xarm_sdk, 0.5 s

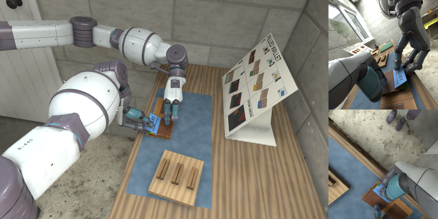R 784 123 31, 82 6 -57, -57 7 -82, 0, tips 22 50 153, 29 65 154, 7 68 154. L 862 145 36, -3 -34 -94, -2 94 -34, 0, tips 30 -54 100, 26 -60 154, 8 -54 94. Base. Camera 817 -442 632, 3 74 -67, 100 1 5
right.set_servo_cartesian([784.3, 123.2, 30.6, -124.8, 5.3, -89.7])
right.set_gripper_position(0)
right.move_thumb(22.1, 49.9, 152.9)
right.move_index(29.3, 64.6, 154.4)
right.move_middle(6.6, 67.5, 154.2)
left.set_servo_cartesian([861.6, 145.1, 35.8, -160.1, -2.3, -179.4])
left.set_gripper_position(0)
left.move_thumb(29.8, -54.5, 99.9)
left.move_index(25.7, -60.1, 153.8)
left.move_middle(8.0, -54.2, 93.5)
base.move(0.0, 0.0, 0.0)

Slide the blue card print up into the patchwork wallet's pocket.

right.set_servo_cartesian([784.4, 123.3, 30.4, -124.9, 5.3, -89.7])
right.move_thumb(25.3, 58.0, 150.4)
right.move_index(29.1, 59.5, 152.5)
right.move_middle(6.3, 63.4, 152.1)
left.set_servo_cartesian([828.1, 152.2, 43.6, -160.1, -2.3, -179.4])
left.move_thumb(29.8, -55.0, 100.0)
left.move_index(25.7, -59.4, 153.8)
left.move_middle(8.0, -54.2, 93.4)
base.move(0.1, -0.1, 0.0)
